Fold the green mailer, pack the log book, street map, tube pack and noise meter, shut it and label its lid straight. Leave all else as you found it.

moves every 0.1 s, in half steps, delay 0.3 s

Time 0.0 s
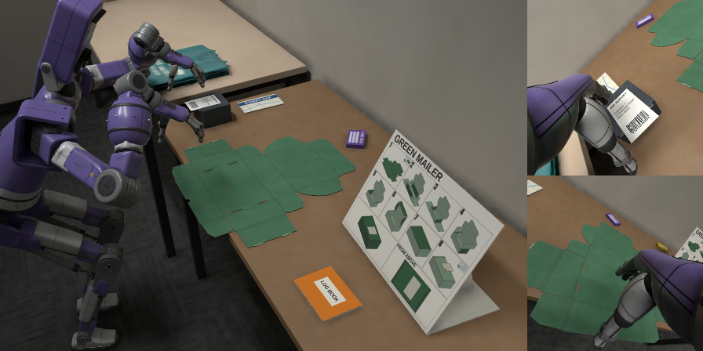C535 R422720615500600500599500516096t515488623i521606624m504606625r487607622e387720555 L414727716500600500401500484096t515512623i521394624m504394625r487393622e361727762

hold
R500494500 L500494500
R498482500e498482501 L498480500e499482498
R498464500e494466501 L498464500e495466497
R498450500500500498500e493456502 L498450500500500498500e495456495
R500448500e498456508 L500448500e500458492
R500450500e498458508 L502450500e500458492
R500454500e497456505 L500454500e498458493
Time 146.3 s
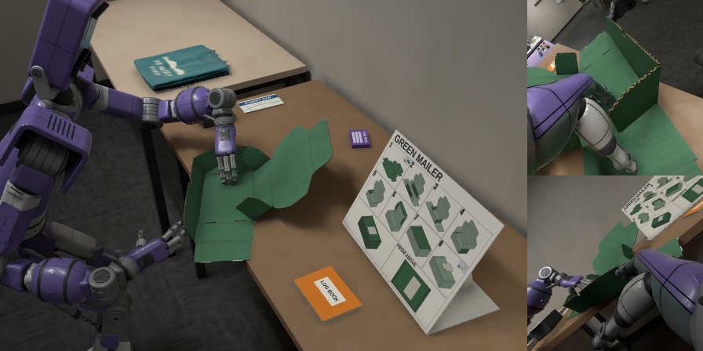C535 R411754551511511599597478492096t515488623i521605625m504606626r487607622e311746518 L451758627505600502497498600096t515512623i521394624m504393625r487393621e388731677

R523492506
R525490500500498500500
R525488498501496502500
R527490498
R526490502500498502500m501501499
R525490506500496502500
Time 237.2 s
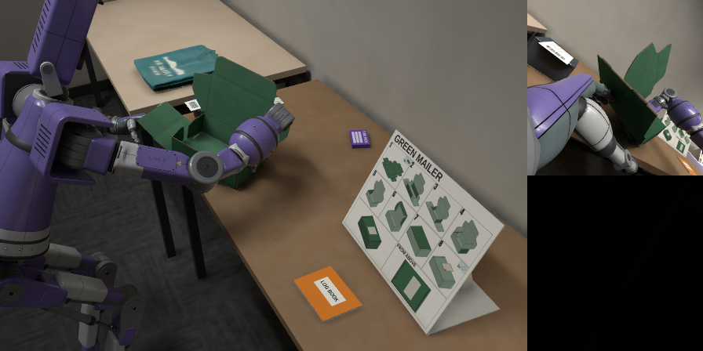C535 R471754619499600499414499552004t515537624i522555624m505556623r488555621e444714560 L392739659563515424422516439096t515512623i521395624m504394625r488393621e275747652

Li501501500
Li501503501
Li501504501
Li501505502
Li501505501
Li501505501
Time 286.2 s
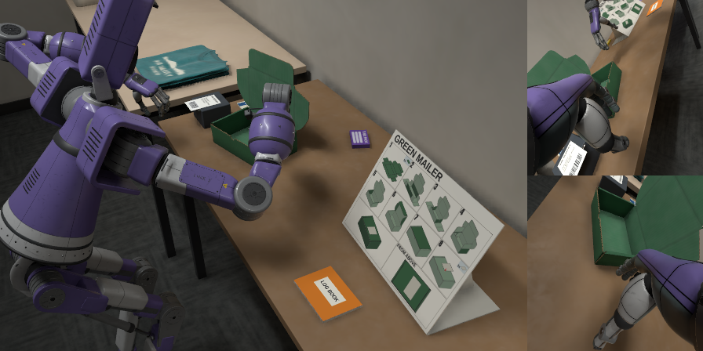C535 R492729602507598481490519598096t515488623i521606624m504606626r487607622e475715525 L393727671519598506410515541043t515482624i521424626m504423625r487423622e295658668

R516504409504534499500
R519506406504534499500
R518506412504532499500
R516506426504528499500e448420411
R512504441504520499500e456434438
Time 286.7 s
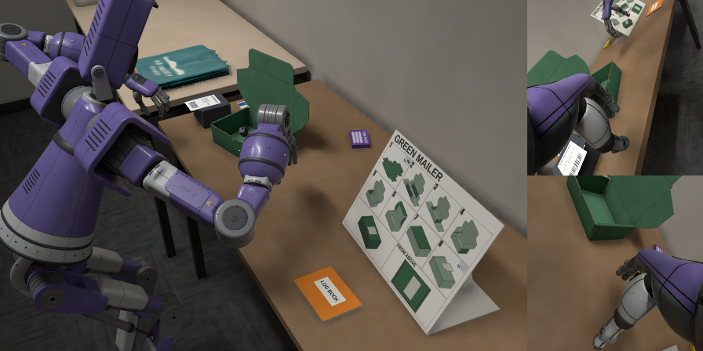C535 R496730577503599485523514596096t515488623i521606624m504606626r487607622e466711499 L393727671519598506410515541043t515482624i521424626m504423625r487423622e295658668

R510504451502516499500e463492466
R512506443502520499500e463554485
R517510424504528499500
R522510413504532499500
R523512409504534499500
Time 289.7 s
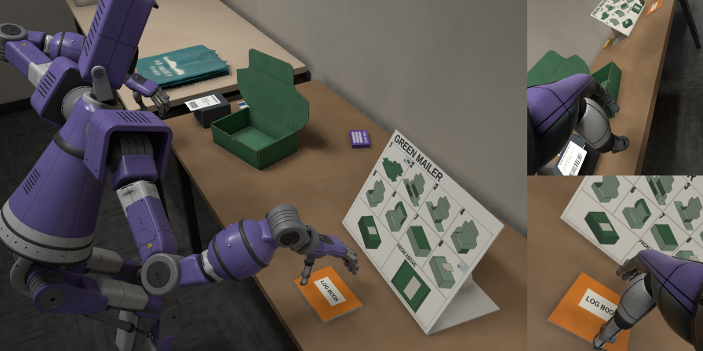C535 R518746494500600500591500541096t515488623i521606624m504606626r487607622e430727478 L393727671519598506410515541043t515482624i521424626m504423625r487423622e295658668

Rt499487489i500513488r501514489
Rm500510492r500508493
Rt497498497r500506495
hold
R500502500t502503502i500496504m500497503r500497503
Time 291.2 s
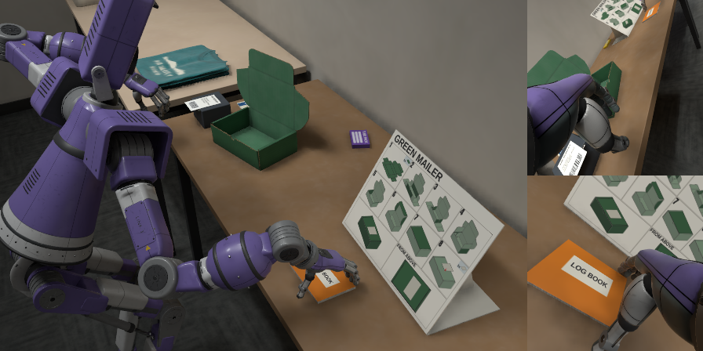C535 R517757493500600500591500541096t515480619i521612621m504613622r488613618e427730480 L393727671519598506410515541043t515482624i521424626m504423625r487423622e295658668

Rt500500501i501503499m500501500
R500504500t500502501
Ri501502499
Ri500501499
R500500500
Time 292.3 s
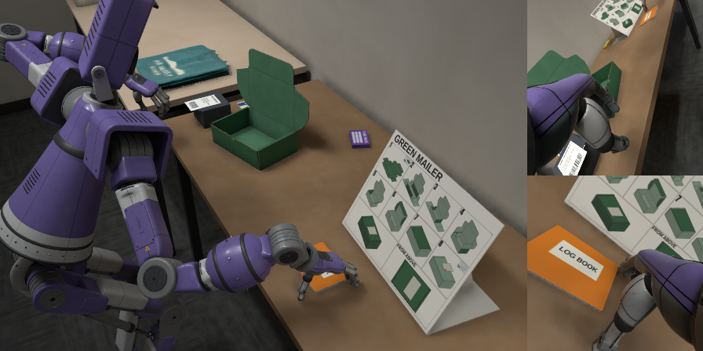C535 R517758494500600500591500541096t515482620i521613620m504612622r488613618e426731480 L393727671519598506410515541043t515482624i521424626m504423625r487423622e295658668

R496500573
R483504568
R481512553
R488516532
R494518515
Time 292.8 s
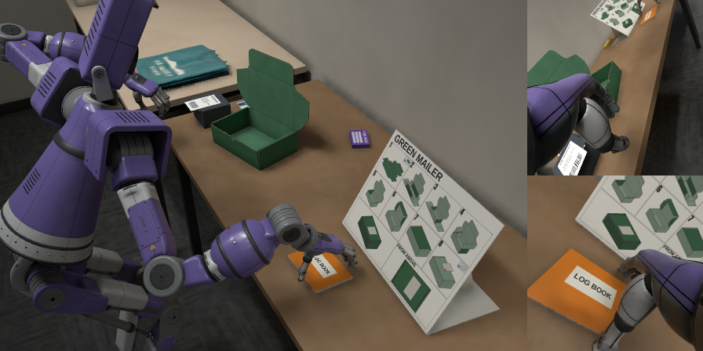C535 R518756509500600499591501542096t515482620i521612621m504612622r488613618e429731482 L393727671519598506410515541043t515482624i521424626m504423625r487423622e295658668

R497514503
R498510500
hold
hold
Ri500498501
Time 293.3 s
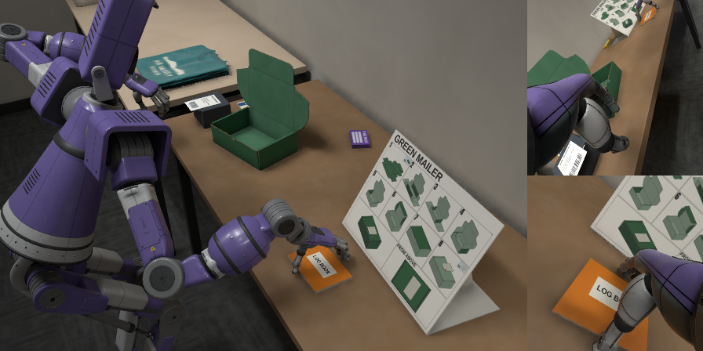C535 R515759517500600500591500541096t515482620i521612621m504612622r488613618e427734483 L393727671519598506410515541043t515482624i521424626m504423625r487423622e295658668

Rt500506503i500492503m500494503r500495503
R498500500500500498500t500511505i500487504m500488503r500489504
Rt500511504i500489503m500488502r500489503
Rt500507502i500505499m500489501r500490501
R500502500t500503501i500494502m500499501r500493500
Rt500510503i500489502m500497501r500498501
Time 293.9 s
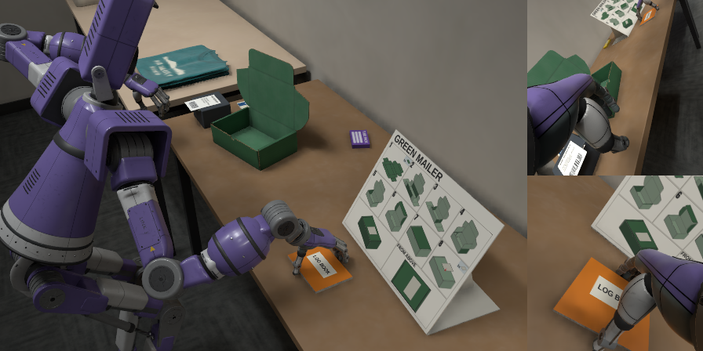C535 R515759517501600500591500542096t515486622i521605624m504607624r488608620e427734483 L393727671519598506410515541043t515482624i521424626m504423625r487423622e295658668

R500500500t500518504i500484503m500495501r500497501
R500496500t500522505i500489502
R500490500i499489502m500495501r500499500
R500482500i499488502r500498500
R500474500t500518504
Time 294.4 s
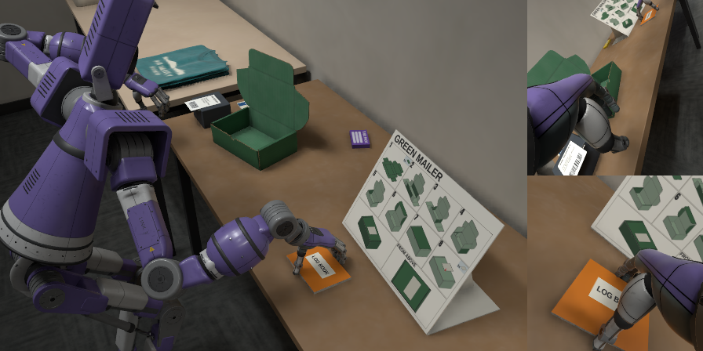C535 R515759517501600500591499542096t515486622i521601625m504603625r488601622e426735483 L393727671519598506410515541043t515482624i521424626m504423625r487423622e295658668

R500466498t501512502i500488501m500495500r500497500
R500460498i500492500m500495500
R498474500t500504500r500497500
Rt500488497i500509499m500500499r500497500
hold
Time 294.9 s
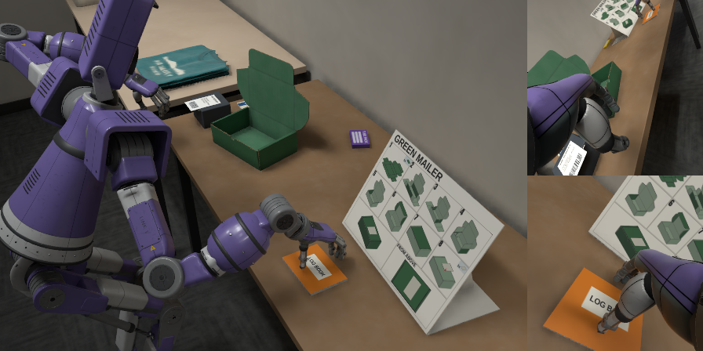C535 R515755516500600500591500542074t515505627i520590627m504598626r488599621e428733482 L393727671519598506410515541043t515482624i521424626m504423625r487423622e295658668

Rt500490497
Rt500493499i500508499m500506500r500505500
R497504495506498501500t500490498i500511498m500511500r500508500
R492506492510496502500t500486496i500515496m500515498r500516498
R487512493t500489496m500511497r500512497
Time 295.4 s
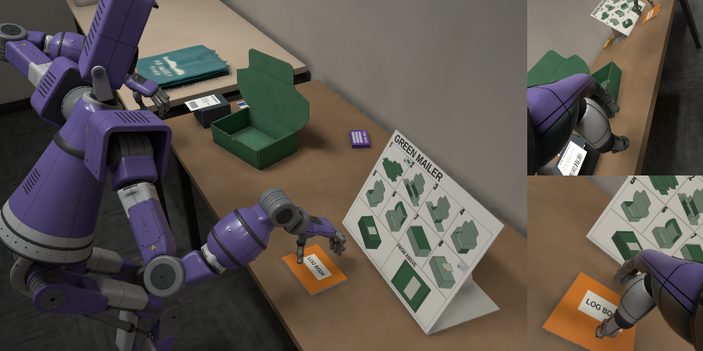C535 R514750516501600500591499542081t515498625i521594626m504595625r488595621e429731482 L393727671519598506410515541043t515482624i521424626m504423625r487423622e295658668

R487514495502498500500
R488518497
R494520499r500501500
R498522500
R500522500
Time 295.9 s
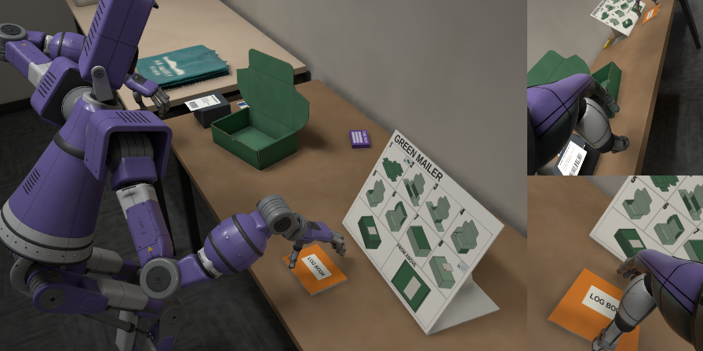C535 R512753515500600504590499543096t515484621i521610622m504611623r488611619e426733482 L393727671519598506410515541043t515482624i521424626m504423625r487423622e295658668

R500520500
R502518500
R502514500
R500512500
hold
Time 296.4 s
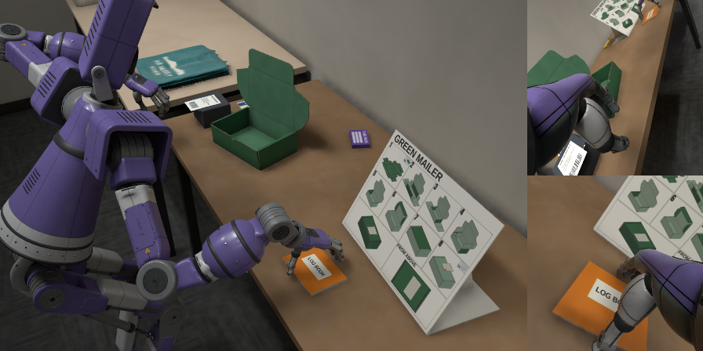C535 R511758515499600504590499544096t515483620i521610622m504611622r488612619e424735483 L393727671519598506410515541043t515482624i521424626m504423625r487423622e295658668

hold
hold
Rt500503501i500496502m500498501r500497502
Rt500508503i500491503m500492503r500491503
Rt500511504i500487503m500489503r500487502
Rm500488503r500488501
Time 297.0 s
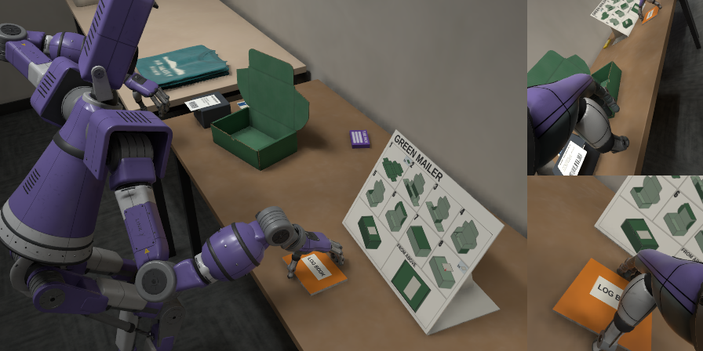C535 R512760515500600504590498544096t515483620i521610622m504612622r488612619e423736483 L393727671519598506410515541043t515482624i521424626m504423625r487423622e295658668

Rt500497499i500505499m500489502r500497500
Rm500491501r500502500
Rm500490501
Rm500486501
Rm500485501
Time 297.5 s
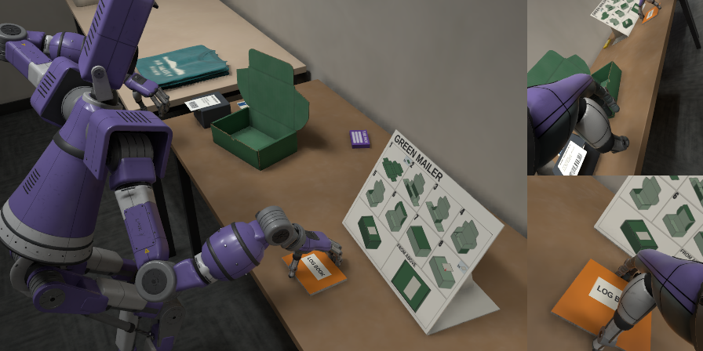C535 R512760515501600504590498544096t515485622i521602624m504606624r488601621e423736484 L393727671519598506410515541043t515482624i521424626m504423625r487423622e295658668

Rt500508502i500494502m500497501r500498500
Rt500526505i500486504m500495501r500496501
Rt500541505i500478505m500490501r500494501
R502506500t500543503i500478504m500484501r500493501
R504506501t500543503m500482500
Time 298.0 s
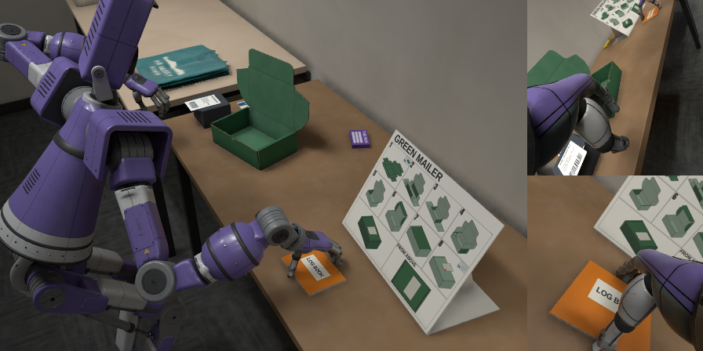C535 R512760515501600504590497544096t516483621i521607624m504599624r488603621e423736484 L393727671519598506410515541043t515482624i521424626m504423625r487423622e295658668

R502504500
Rm500484500
R500504500i499480503
hold
R500502500
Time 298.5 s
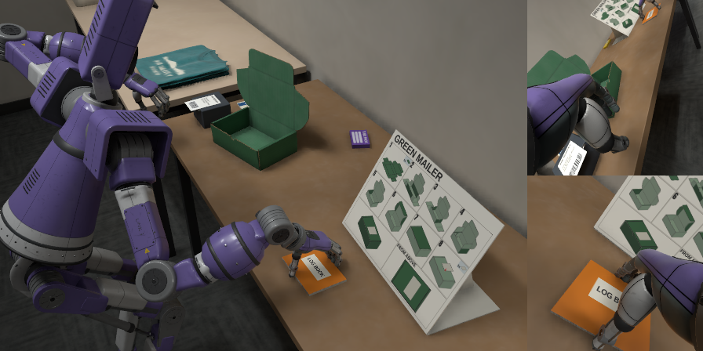C535 R512759515500600504590498544096t516487622i521601626m504600625r487600622e423736483 L393727671519598506410515541043t515482624i521424626m504423625r487423622e295658668

R500500500
hold
R500498500
R500496500
R500496500
R496508499t502538500i500479501m500485499r500496500
Rt502532498i500480500m500486499r500496500
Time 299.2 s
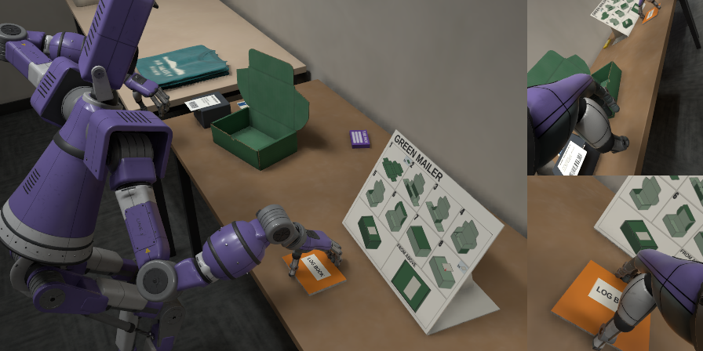C535 R512759515499600504590499544096t516487623i520600626m504600625r487599622e424735483 L393727671519598506410515541043t515482624i521424626m504423625r487423622e295658668

Ri500480499r500496500
Rt502522494i500483497m500487498r500496500
R502512500t499485497i501504498m500499501r500489499
Rt498472497i501512499m500506501r500494499
Rt498465498i501516500m500507501
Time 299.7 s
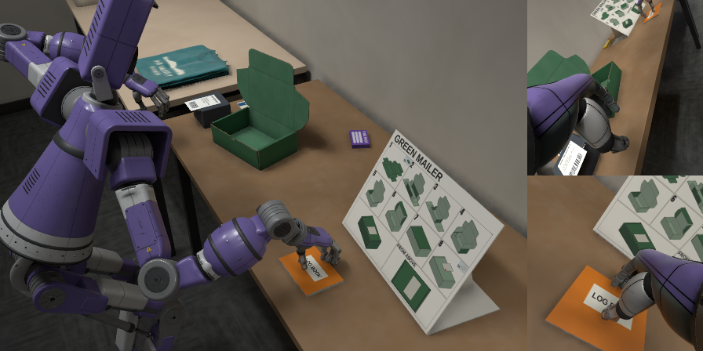C535 R511757515498600503590500544037t516527627i520576627m504581625r488592622e425734483 L393727671519598506410515541043t515482624i521424626m504423625r487423622e295658668

Rt498473498i500511500m500506501
Rt499484497i500507499m500506501r500501500
R500502500500502502500t500497501i500509499m500513501r500507500
R499492504500504502500i500509500m500521501r500512500
R499486506500504502500t501497503i500512500m501528499r500513500
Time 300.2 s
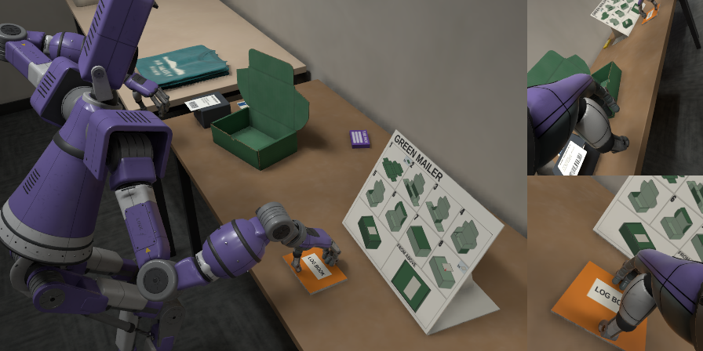C535 R512757515500600504590498544067t515502622i521585625m504581624r488584621e424735483 L393727671519598506410515541043t515482624i521424626m504423625r487423622e295658668

R499484506t501492501m501523498r500517500
R497490503t500484496i500515496m500513496r500518496
R497500503m500504497r500513496
R499508504i500508496m499499498
R500514502
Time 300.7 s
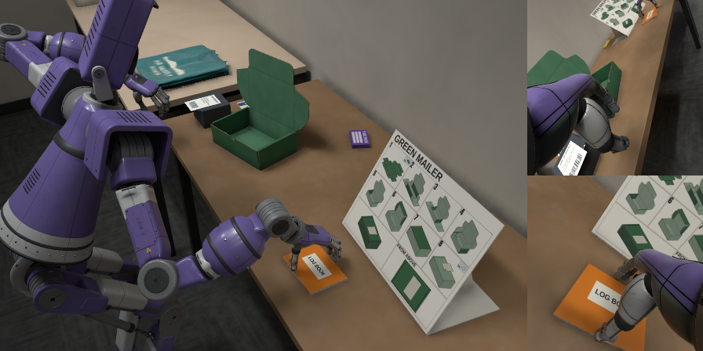C535 R511755516499600504591499541096t515493624i521601625m505610624r488600622e425734483 L393727671519598506410515541043t515482624i521424626m504423625r487423622e295658668

R500518500
R500520500
R498516500
R496512499
R493506496
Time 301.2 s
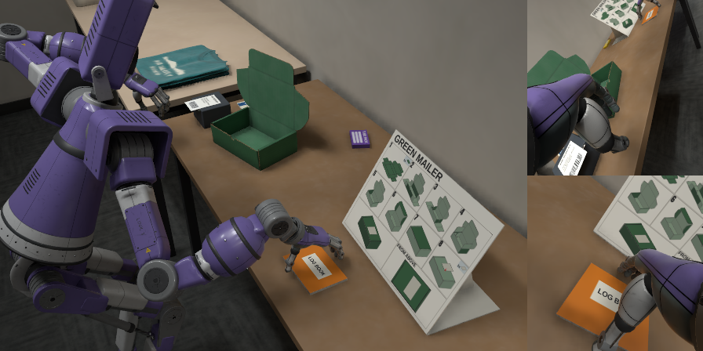C535 R511757517499600504591499541096t515481620i521612620m504613621r487613618e424735483 L393727671519598506410515541043t515482624i521424626m504423625r487423622e295658668

R487502493
R478500490
R466500486
R457500481
R452500478
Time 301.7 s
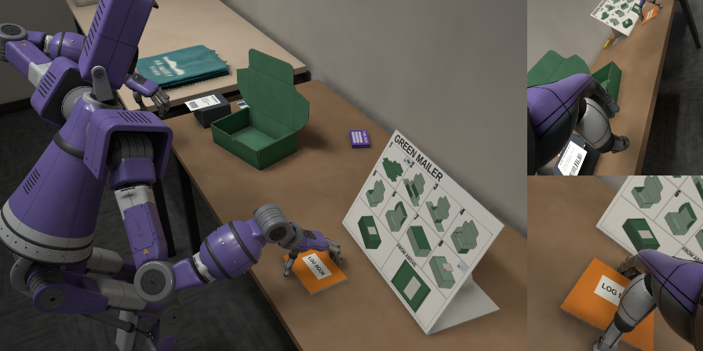C535 R509760516499600504591499541096t515481620i521612620m504613621r487613618e422736483 L393727671519598506410515541043t515482624i521424626m504423625r487423622e295658668

R448500477
R448500477e447508505
R448502477
R453502480
R457504481
